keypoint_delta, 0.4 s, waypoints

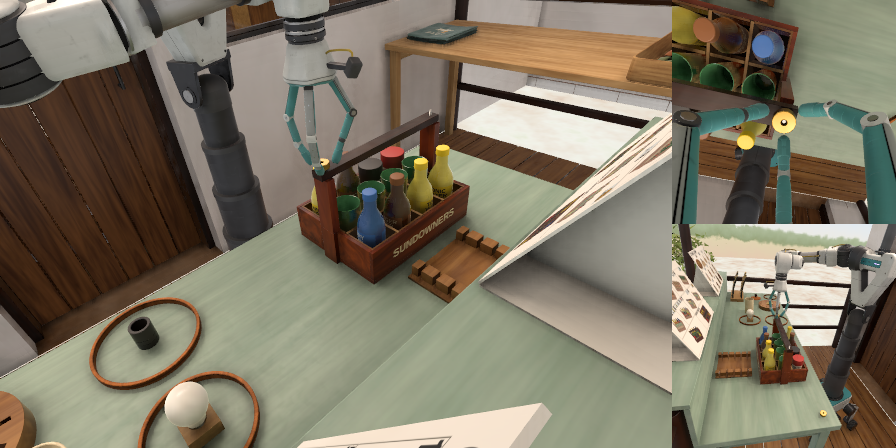R -57 335 633, 0 100 0, -91 0 -42, 38, tips 0 -26 199, 22 13 200, -22 12 200. Base. Camera 566, -6 60 80, 100 9 0

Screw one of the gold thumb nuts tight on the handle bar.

R500500500493500497508500503t500505500i496497500m505497500 B500500500
